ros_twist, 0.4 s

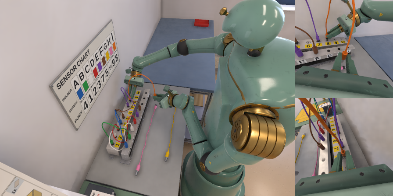R 579 -135 90, 7 81 -59, 100 -8 0, 12. L 420 -138 117, 78 -46 -42, -50 -86 0, 14. Base. Camera 269 549 836, 20 -67 -72, -97 -24 -5

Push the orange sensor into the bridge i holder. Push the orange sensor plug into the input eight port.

right_twist: {linear: {x: -0.002, y: -0.001, z: -0.017}, angular: {x: 0.00, y: 0.00, z: 0.00}}
right_gripper: {position: 0.000}
left_twist: {linear: {x: 0.000, y: 0.000, z: 0.000}, angular: {x: 0.00, y: 0.00, z: 0.00}}
left_gripper: {position: 0.000}
cmd_vel: {linear: {x: 0.000, y: 0.000}, angular: {z: 0.000}}
